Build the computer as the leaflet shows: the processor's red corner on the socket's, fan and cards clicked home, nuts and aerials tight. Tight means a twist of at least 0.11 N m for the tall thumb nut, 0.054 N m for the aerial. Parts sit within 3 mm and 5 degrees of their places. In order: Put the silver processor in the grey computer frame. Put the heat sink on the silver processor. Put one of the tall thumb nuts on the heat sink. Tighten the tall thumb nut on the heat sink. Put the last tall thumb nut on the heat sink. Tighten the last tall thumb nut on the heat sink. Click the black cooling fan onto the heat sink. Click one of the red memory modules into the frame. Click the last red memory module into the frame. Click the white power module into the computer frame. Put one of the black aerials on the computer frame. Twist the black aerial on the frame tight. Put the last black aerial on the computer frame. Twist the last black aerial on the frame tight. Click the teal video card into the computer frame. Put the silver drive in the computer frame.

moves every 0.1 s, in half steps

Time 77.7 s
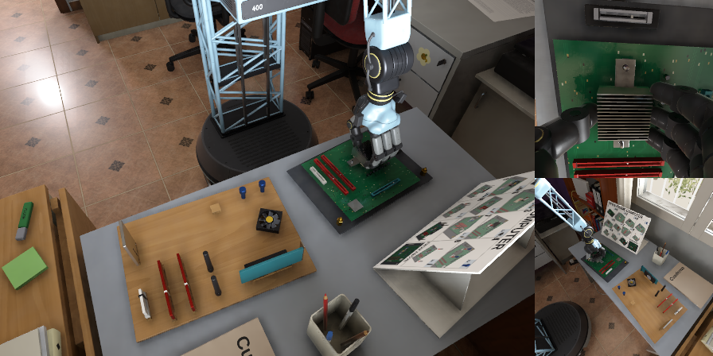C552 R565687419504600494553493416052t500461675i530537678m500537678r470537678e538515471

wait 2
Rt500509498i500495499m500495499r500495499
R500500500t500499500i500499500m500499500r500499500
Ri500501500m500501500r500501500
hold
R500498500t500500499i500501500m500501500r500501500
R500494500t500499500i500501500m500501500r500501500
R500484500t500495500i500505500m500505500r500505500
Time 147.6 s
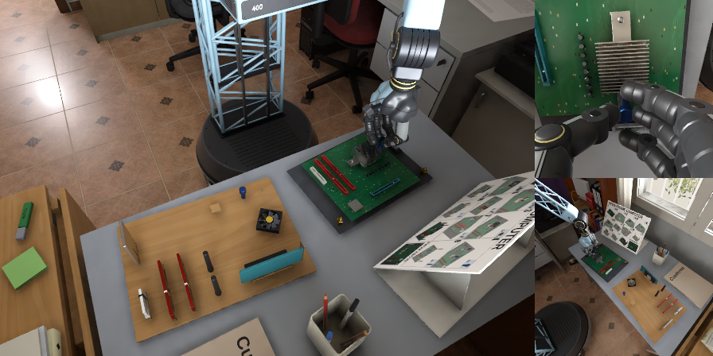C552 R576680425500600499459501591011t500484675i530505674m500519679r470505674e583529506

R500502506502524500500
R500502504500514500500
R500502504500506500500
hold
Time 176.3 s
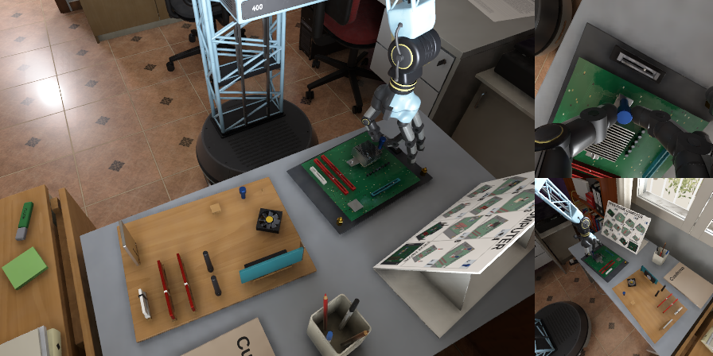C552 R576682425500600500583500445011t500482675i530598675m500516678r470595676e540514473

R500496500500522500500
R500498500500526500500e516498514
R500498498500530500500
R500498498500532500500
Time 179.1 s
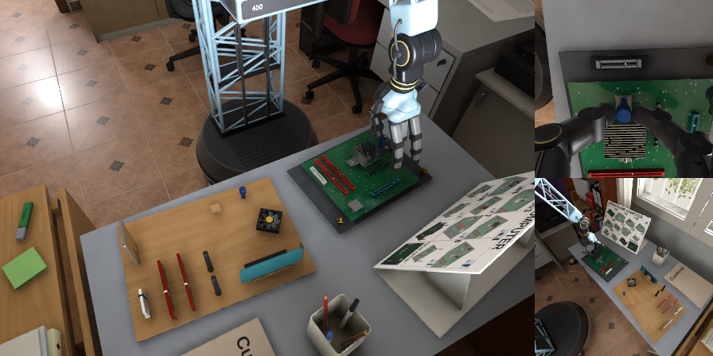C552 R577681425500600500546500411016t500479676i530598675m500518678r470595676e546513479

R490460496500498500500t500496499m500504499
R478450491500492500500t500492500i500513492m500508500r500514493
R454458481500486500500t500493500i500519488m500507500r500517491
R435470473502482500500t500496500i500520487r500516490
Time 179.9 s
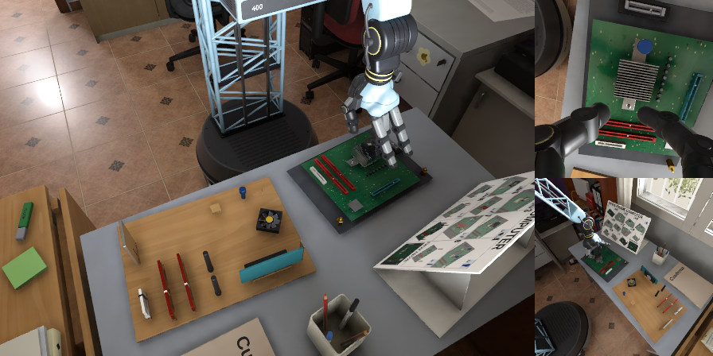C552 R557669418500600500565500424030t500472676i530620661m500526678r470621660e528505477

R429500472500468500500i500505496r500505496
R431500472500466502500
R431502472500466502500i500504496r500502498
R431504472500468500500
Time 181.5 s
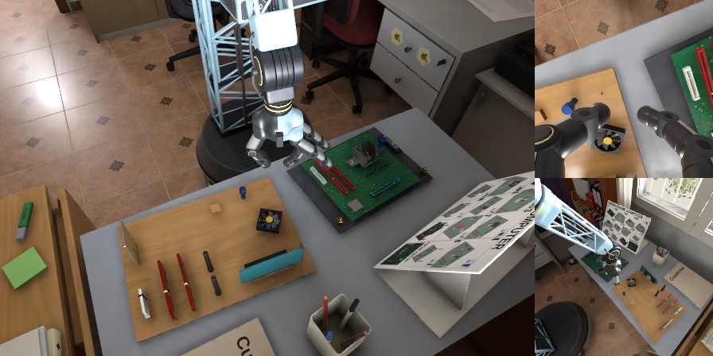C552 R500672396500600501600500509030t500472676i530625656m500526678r470624657e482509462

R431508472498470500500
R433518474498474500500
R437532471500482500500
R443540471500490500500
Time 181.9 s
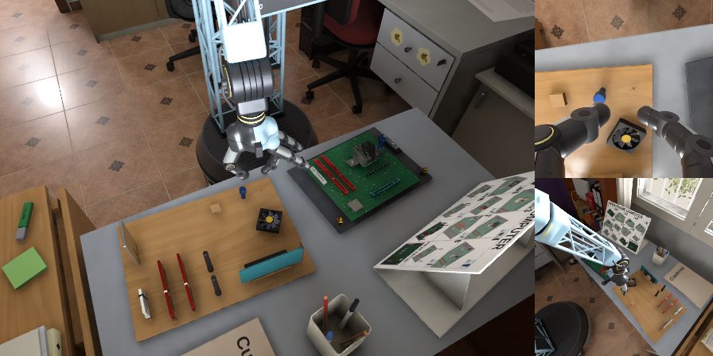C552 R487675390500600500596500527030t500472676i530625656m500526678r470624657e471514459

R455536479
R472522489
R486510496
hold
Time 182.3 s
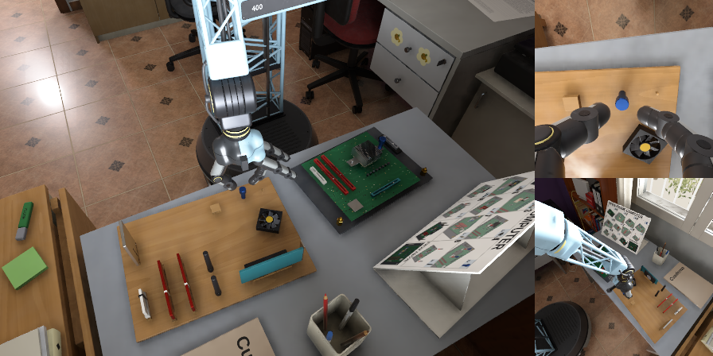C552 R480680387501600500596499529030t500472676i530625656m500526678r470624657e466519456

hold
hold
R500502500
R500508500
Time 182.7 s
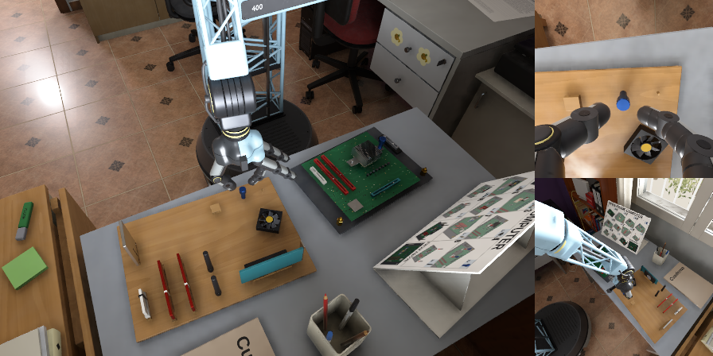C552 R480681387500600500596500529030t500472676i530625656m500526678r470624657e466519456

R500516498500498500500
R500522498
R500526498
R500526500
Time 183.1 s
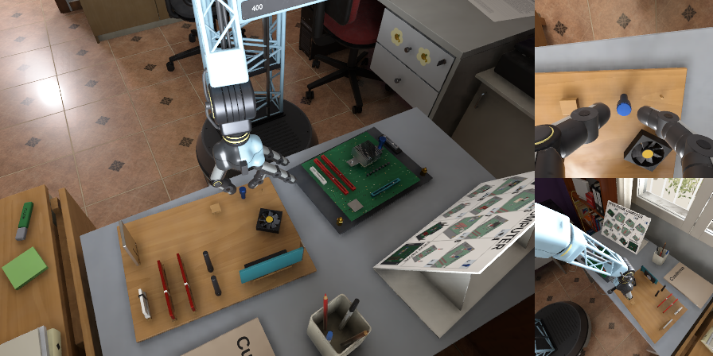C552 R480685387500600500596500529030t500472676i530625656m500526678r470624657e466522453

R502518500
R500512500
hold
hold
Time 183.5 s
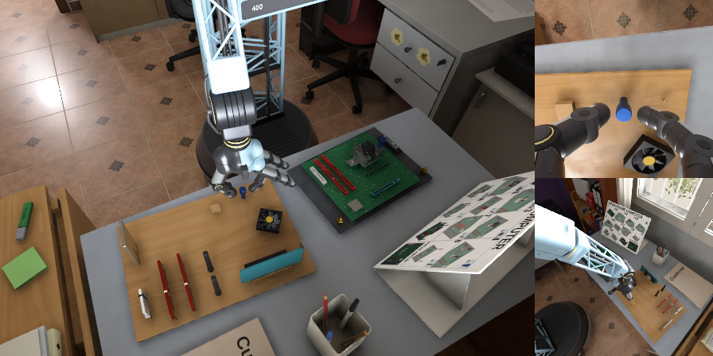C552 R480688387500600500596500529030t500472676i530625656m500526678r470624657e467524452

R500500502
hold
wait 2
Rt500503500m500497500
Rt500506500m500494500
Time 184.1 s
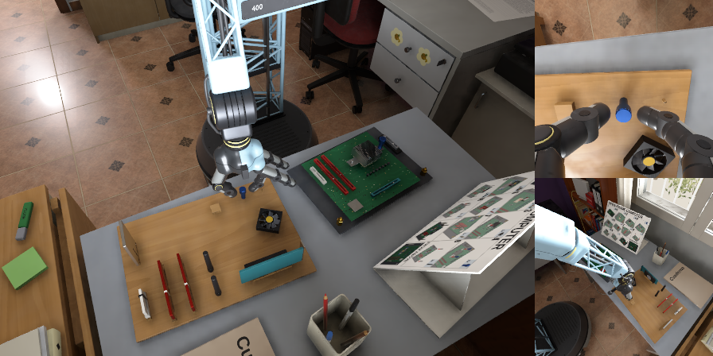C552 R480688387500600500596500529030t500472676i530625656m500526678r470624657e467524452

Rt500509500m500491500
Rt500501500i500499501m500498500
Rt500505499i500496504m500493498r500497503
Rt500502500i500499500m500498500r500500499
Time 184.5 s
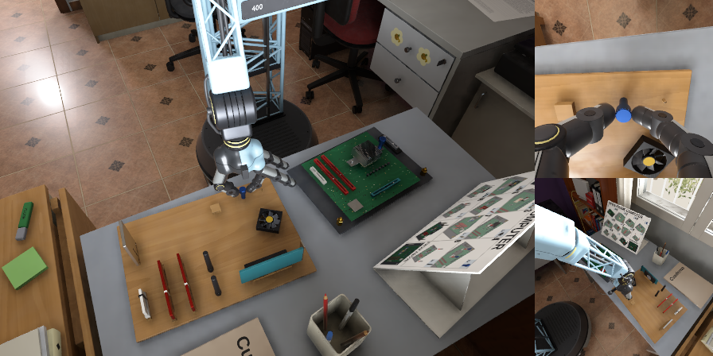C552 R480688387500600500596500529017t500478675i530624658m500518677r470624658e467524452

Rt500504501i500501499m500497501
Rt500502499i500501499m500496499r500500499
Rt500506497i500494505m500489495r500499501
Rt500509495m500483492r500496503
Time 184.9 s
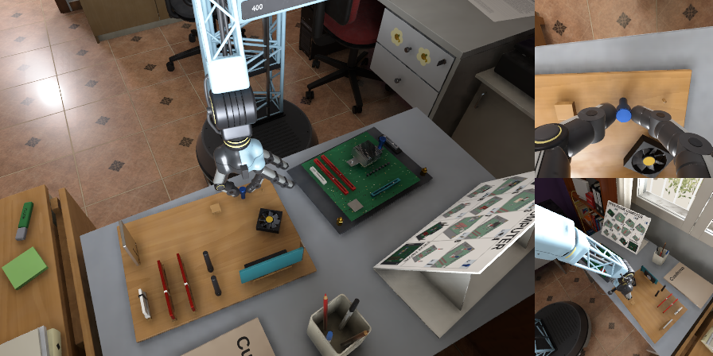C552 R480688387500600500596500529014t500480676i530624657m500517678r470619662e467524452

Ri500492506m500485493r500494505
Rt500511496i500492506m500485494r500493505
Ri500492506r500496503
Rt500510497i500492505r500497502
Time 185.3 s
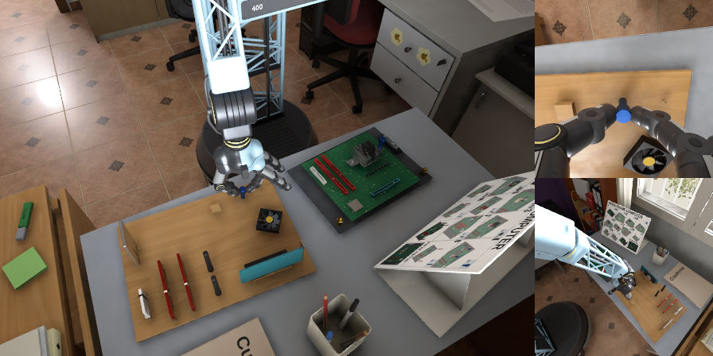C552 R480688387500600500596500529012t500481675i530612667m500516677r470611668e467524452

Ri500492505r500496502
R500494500i500492505r500498501
R500486500i500492505r500496502
R504472500i500492504r500494503
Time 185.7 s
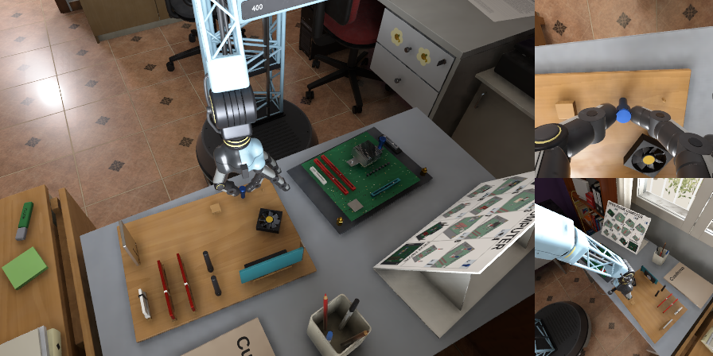C552 R480687387500600500596500529012t500481675i530604672m500516677r470607670e467523453

R510458502500502500500
R522452505i500496502r500494503
R540454511500506500500i500497501r500494503
R554464517500508500500
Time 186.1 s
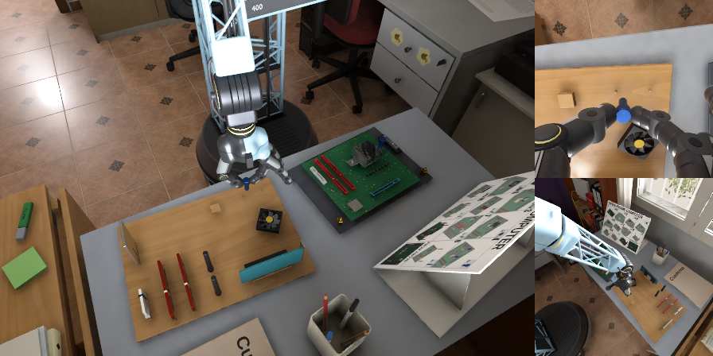C552 R484678388500600500596500527012t500481675i530596676m500516677r470599674e469517457

R560468519502508500500r500496502
R562474519502508500500
R562480519500510500500e550480513
R565488523500510500500
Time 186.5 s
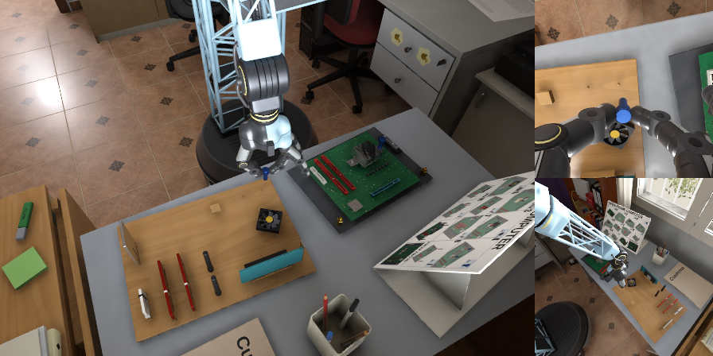C552 R496673392500600500598500521012t500481675i530595676m500516677r470596676e478512460

R567492522500512500500
R565498522502514500500
R567500524502514500500
R569500526500512500500
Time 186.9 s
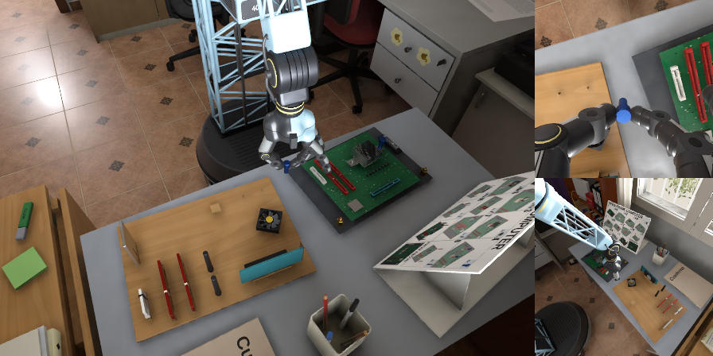C552 R510672396500600500599500512012t500481675i530595676m500516677r470596676e488510462

R567498524500512500500
R567500522500512500500
R569500522500512500500
R571500522500514500500
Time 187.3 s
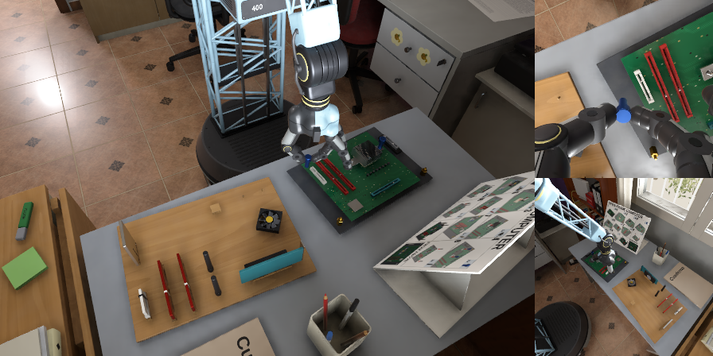C552 R524672401500600500600500503012t500481675i530595676m500516677r470596676e498509463

R567500522500514500500
R565502522500512500500
R567500522500512500500
R571500522500514500500
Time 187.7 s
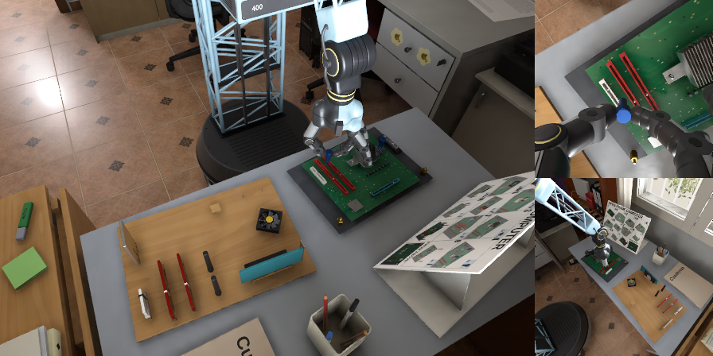C552 R538672405500600500600500494012t500481675i530595676m500516677r470596676e507508465

R569504522500514500500
R563510523500510500500
R555518523
R542522519500502498500
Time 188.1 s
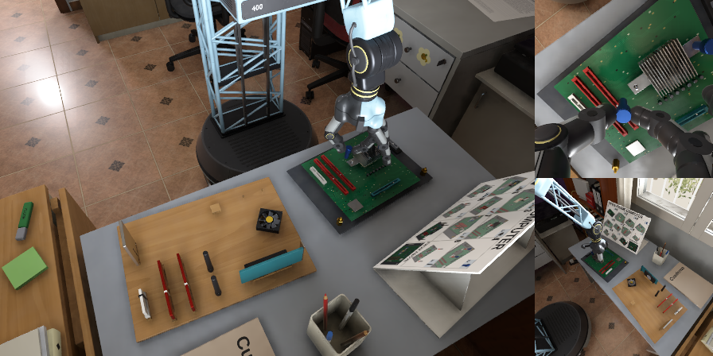C552 R549673409499600500599500486012t500481675i530595676m500516677r470596676e517510467

R528518511
R516510506
hold
R502502502
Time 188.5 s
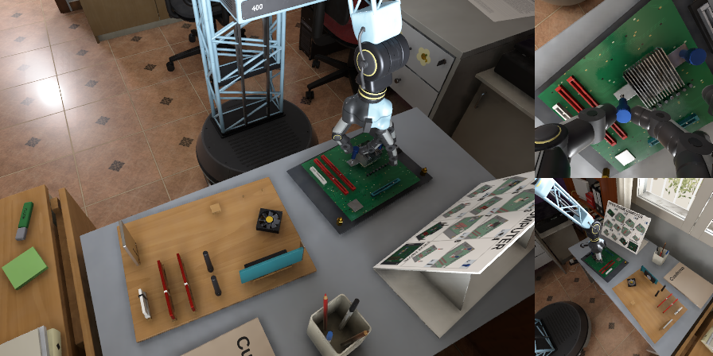C552 R555676412500600500599500486012t500481675i530595676m500516677r470596676e520511466

hold
hold
hold
R500504498
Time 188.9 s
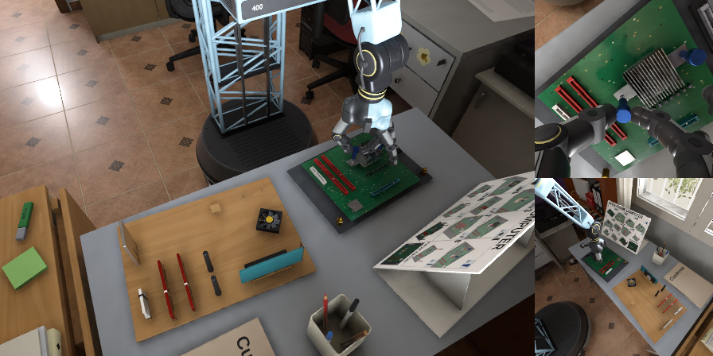C552 R555677412500600500599500486012t500481675i530595676m500516677r470596676e520511466

R498506496
R498508496
R498508498
R500508500
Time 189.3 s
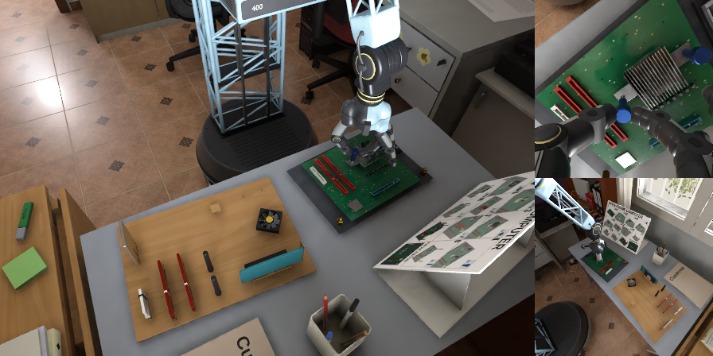C552 R555678411500600500599500486012t500481675i530595676m500516677r470596676e520512465

R502508500
R502506500
R500504500
R498504500
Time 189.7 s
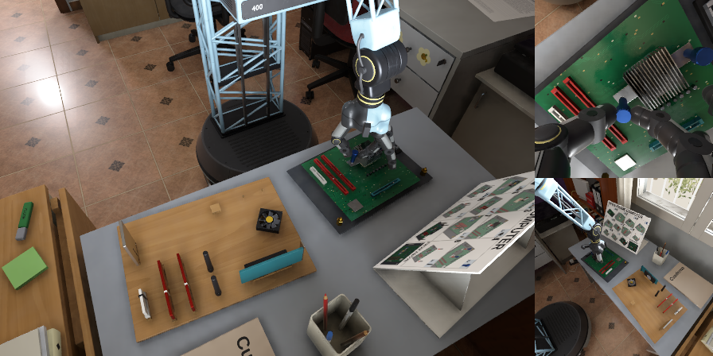C552 R555680411500600500599500486012t500481675i530595676m500516677r470596676e520513464

R498506500
hold
hold
hold
hold
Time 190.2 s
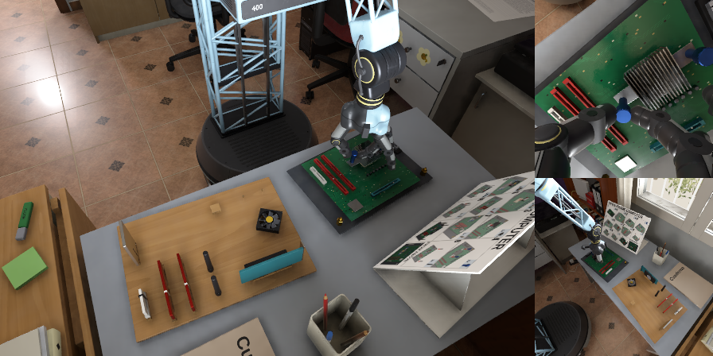C552 R555680411500600500599500486012t500481675i530595676m500516677r470596676e520514464

R498500502500502500500
R498500502500510500500
R500498502500522500500
R500500502500544502500
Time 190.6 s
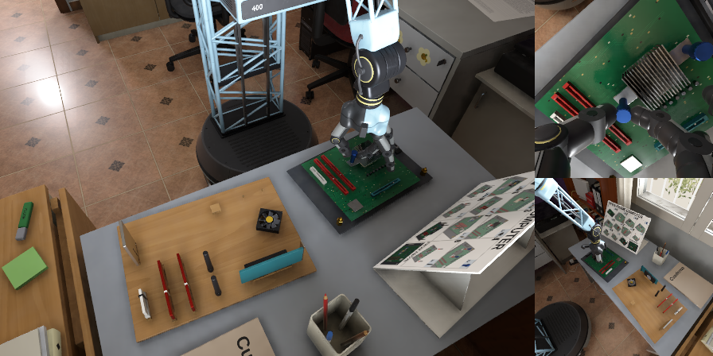C552 R555680411500600500597500475012t500481675i530595676m500516677r470596676e521513464

R500500502500562502500
R502500500500574500500
R500498500500578500500
R500498500500580500500
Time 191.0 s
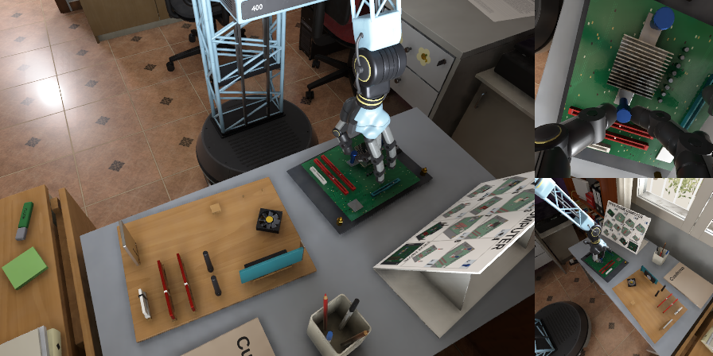C552 R554680411500600500576500435012t500481675i530595676m500516677r470596676e528513467

R500498500500582500500
R500498500500582500500
R500498502500582500500
R500498500500580500500
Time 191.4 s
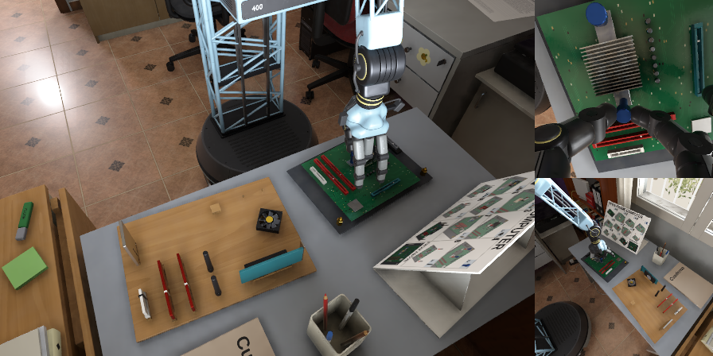C552 R554680411500600500520500402012t500481675i530595676m500516677r470596676e535514471

R500498500500580500500
R500498500500580500500
R500498500500580502500
R500498500500580502500
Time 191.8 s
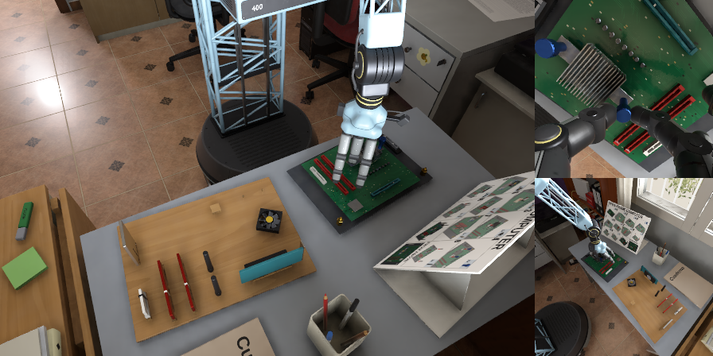C552 R554680411500600500470500404012t500480675i530595676m500516677r470596676e543515474

R502498500500582500500
R502498500498582500500e543510525
R502498500498580500500
R502498500500580500500
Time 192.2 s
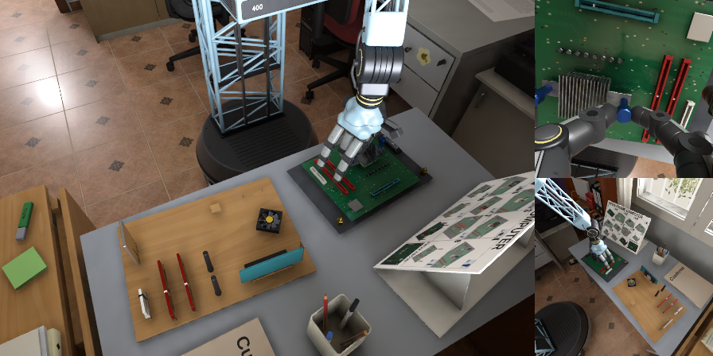C552 R554680412500600500423500437012t500481675i530595676m500516677r470596676e551517479

R500498500500580500500
R500498500500580500500
R500498500500580500500
R500500498500582500500
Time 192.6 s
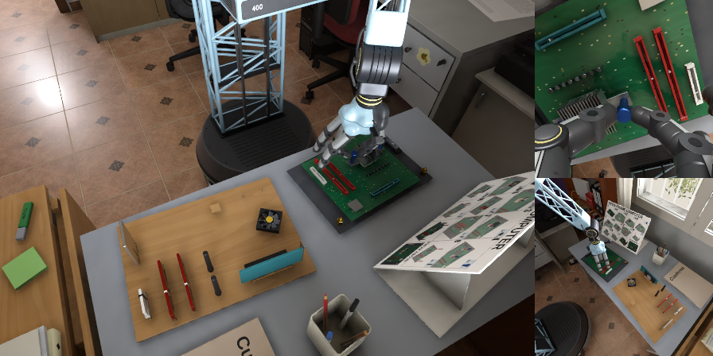C552 R554680412500600500400500496012t500481675i530595676m500516677r470596676e559520483

R500498498500582502500e547524525
R500498500500580502500
R500500500500580500500
R500498500498580500500
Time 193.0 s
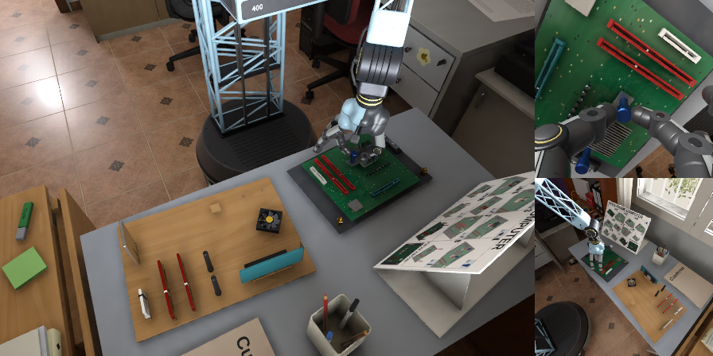C552 R554680412500600500415500552012t500481675i530595676m500516677r470596676e567524487

R500498500498580500500
R500498500500578500500
R500498498500572500500e534526517
R500498498500554500500
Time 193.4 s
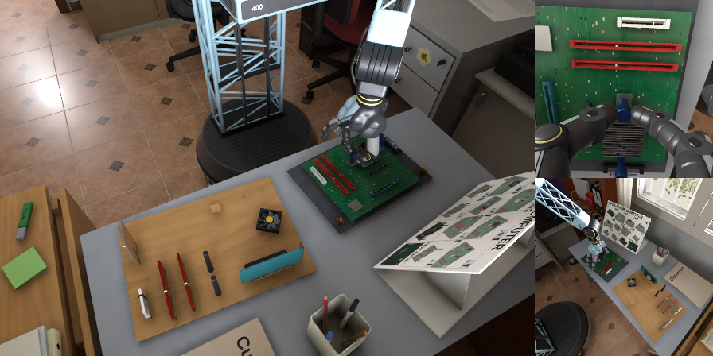C552 R555680412500600500453500588012t500481675i530595676m500517677r470596676e574529491

R500498500500534500500
R498500498500516500500
hold
hold
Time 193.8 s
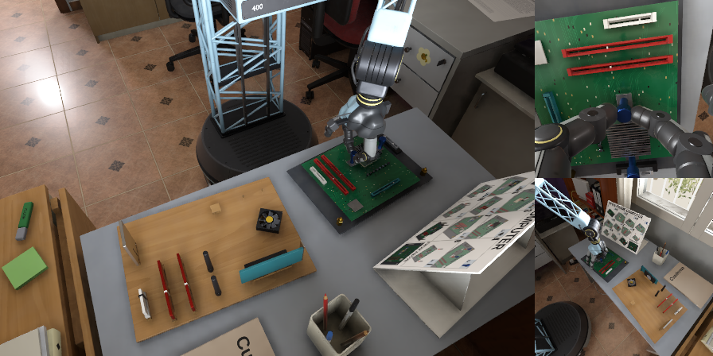C552 R555680412500600500463500593012t500481675i530595676m500517677r470596676e576531492

R500496500500500500500t500507497m500487495r500499500
R500494500t500502499m500496498
Rt500499500m500501500r500501500
R498494498500496500500r500501500
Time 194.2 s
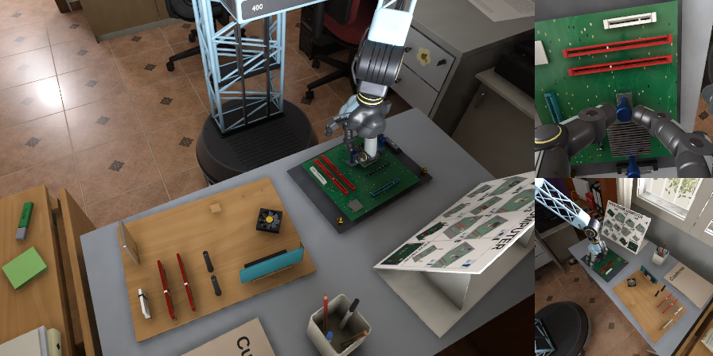C552 R555680411500600500463500593015t500480675i530595676m500519678r470596676e576531492

R498496500500486500500t500499500
R500498500500470500500t500499500m500500499
R500500500500444500500t500497500m500502500
R500500500500422500500t500496500m500503500
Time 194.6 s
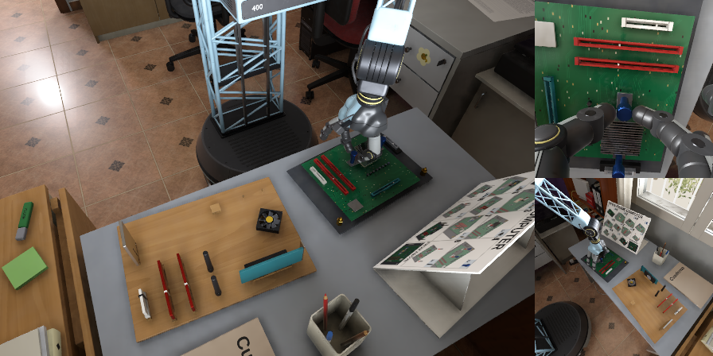C552 R555680411500600500438500579018t500478675i530595676m500520678r470596676e573528491

R498500500500408500500t500497500e464474481
R500500500500404500500i500509496r500508496
R500498500500400500500i500519490m500501500r500516491
R498498500500398500500t500499500i500520488r500521487
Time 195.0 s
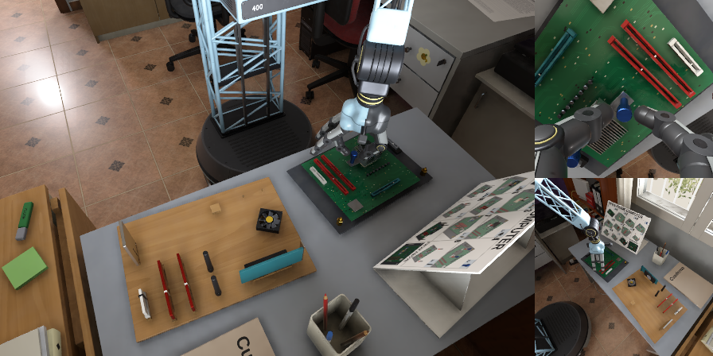C552 R554680411500600500402500521023t500476676i530608670m500522678r470607670e565523487

R500500500500398500500i500516489m500501500r500518487
R500500502500398500500i500512491r500511491
R500498500502398500500i500508493r500507494
R498498502502398500500i500505496r500505496
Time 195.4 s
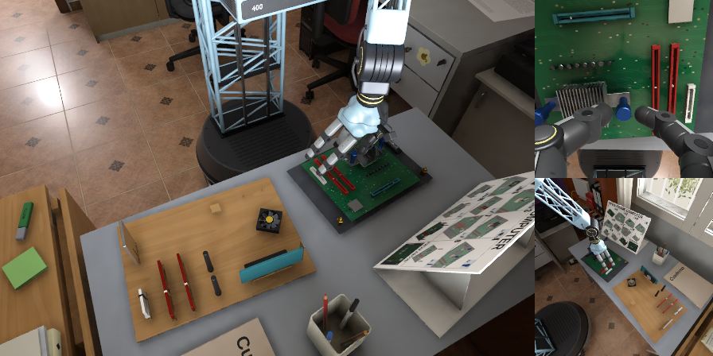C552 R554680412499600500409499458024t500475676i530623659m500523678r470621660e555518481

R500500500500398498500i500502498
R500500500500398498500i500504496r500501499
R498498500500398500500i500503497
R500498500502398500500i500503497e458490479
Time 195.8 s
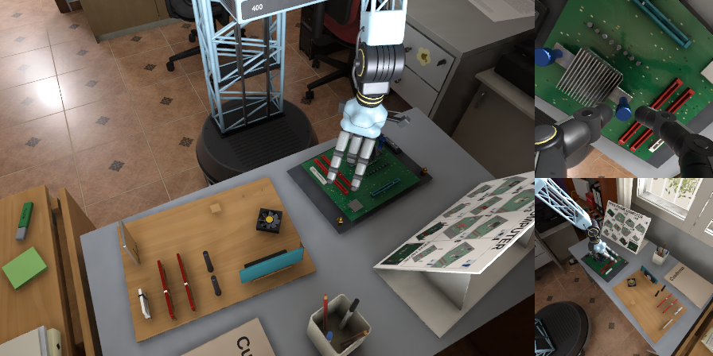C552 R554680411500600500461500408024t500475676i530622659m500523678r470624658e545515476

R500498500502400500500i500504496
R500500500500400500500
R500500500500398500500
R500500500500398500500
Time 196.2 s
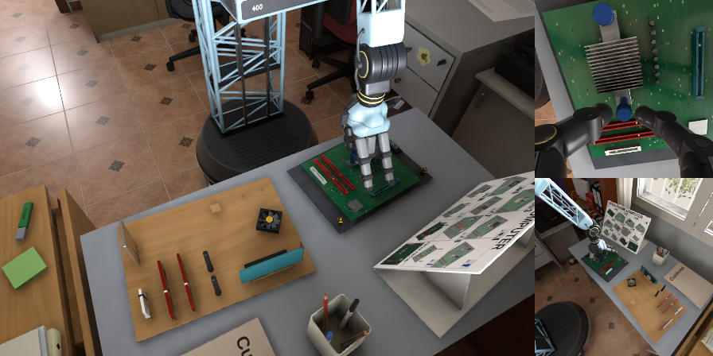C552 R554679412499600500541500409024t500475676i530622659m500523678r470624657e536513472

R500500498502398500500
R500500500502398498500
R500500500500402498500
R498498500500410498500
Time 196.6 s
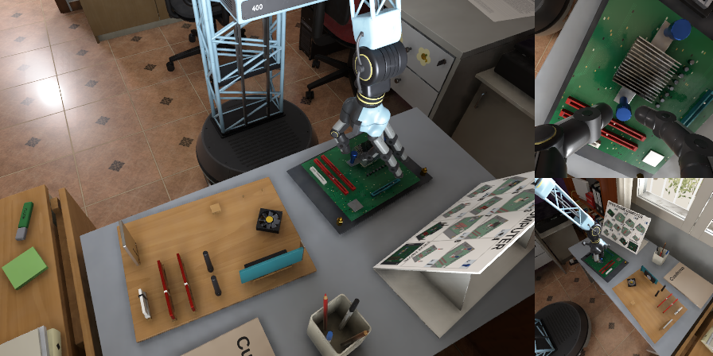C552 R555680411500600500591500458024t500475676i530622659m500523678r470624657e526513467

R500498500500430500500
R498500500500454500500
R500502500500478500500
hold
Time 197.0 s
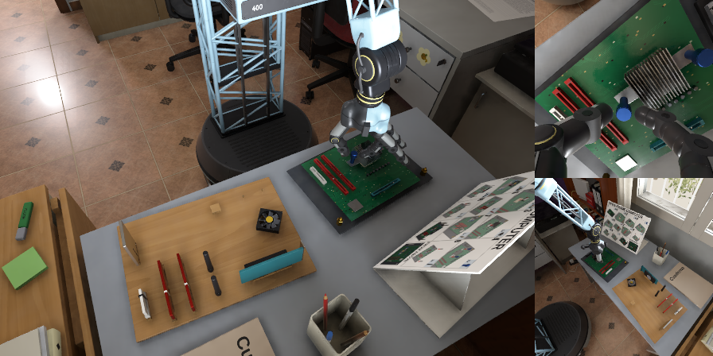C552 R555680411500600500599500486024t500475676i530622659m500523678r470624657e521513465

R500500500500500500500
hold
Rt500501500i500503497m500499500
R498502500t500504500m500496500
R498504500
Rt500504500i500503497m500496500
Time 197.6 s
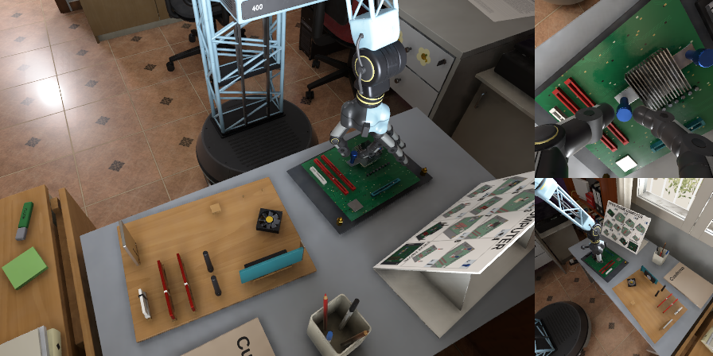C552 R554680411500600500599500486020t500477676i530621660m500521678r470624657e521513464

Rt500504500m500496500
R500500500t500501500i500503497m500497499
Rt500504498i500501499m500491496r500495504
Rt500508497i500497502m500485494r500493506
Rt500509496i500494505m500485494r500492506
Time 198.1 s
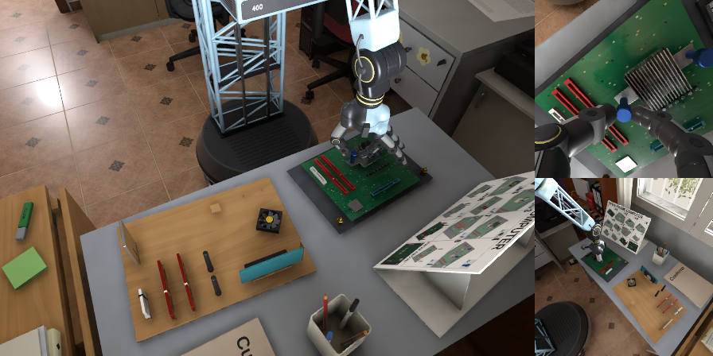C552 R554680411500600500599500486014t500480675i530619662m500518677r470622659e521513464

Rt500510496i500494505m500484494r500492506
R500498500500510500500i500496503r500492506
R500498500500522500500i500496503r500492505
R500498500500542500500r500492505
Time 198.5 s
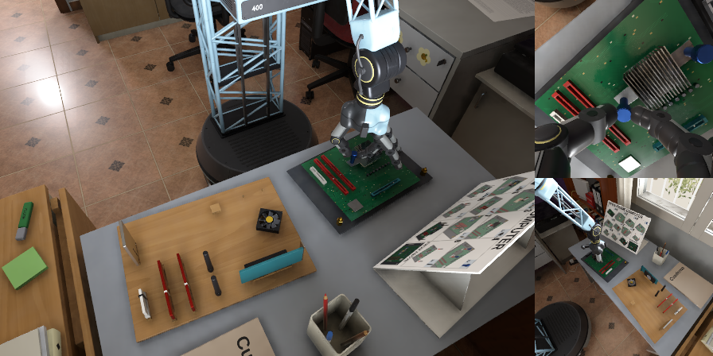C552 R554680411500600500598500479012t500481675i530611668m500517677r470611668e522513465

R500498500500560500500i500497502r500492505
R500498500500574500500r500492505
R500500500500578500500r500492504
R500500500500580500500r500493504
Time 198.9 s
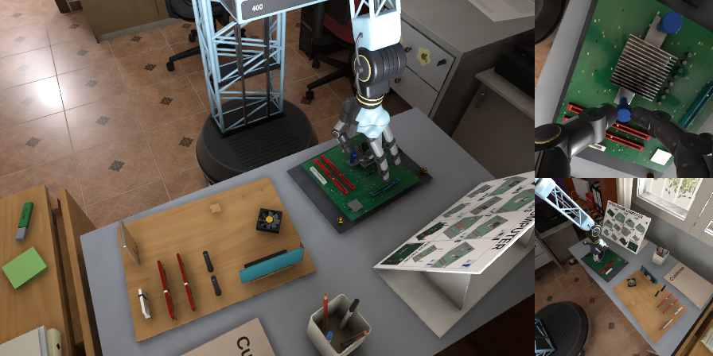C552 R554680411500600500577500436012t500481675i530608670m500517677r470601673e528513467

R500498500500582500500r500494503
R500498500500582500500
R500498500500580500500
R500498500500580500500
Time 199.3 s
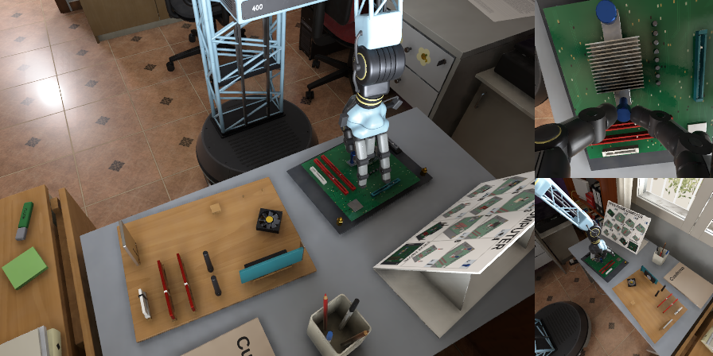C552 R554680411501600500529500404012t500481675i530608670m500516677r470595676e535514471

R500498500500580502500
R500500500500580502500
R500500500500580500500e547510523
R500500500500582500500
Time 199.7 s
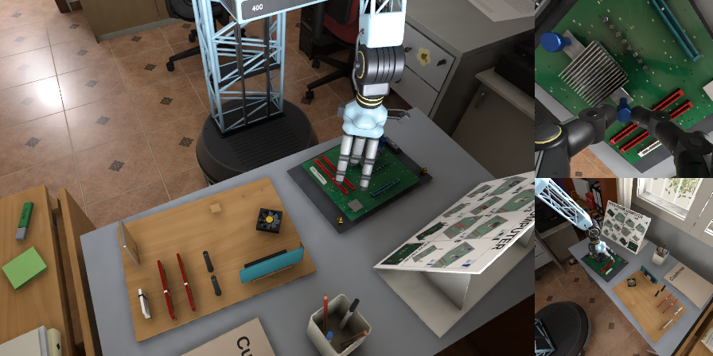C552 R554680411500600500472500404012t500481675i530608670m500516677r470595676e544515475

R500498500500582500500
R500498500500580500500
R500500500500580500500
R502500498500580502500
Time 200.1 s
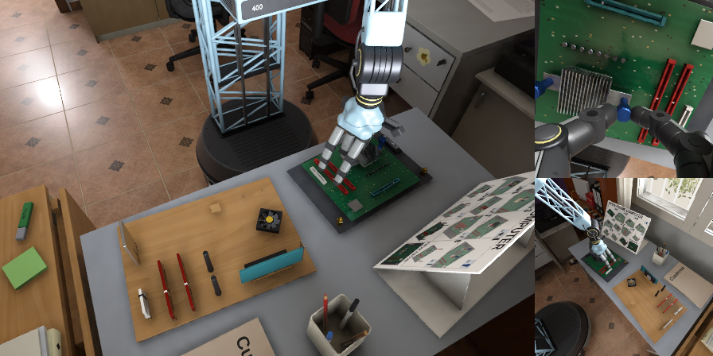C552 R554680412500600500424501436012t500481675i530608670m500516677r470595676e552517479

R502500498500580502500
R502500500500580500500
R500500500498580500500
R500500500498580500500
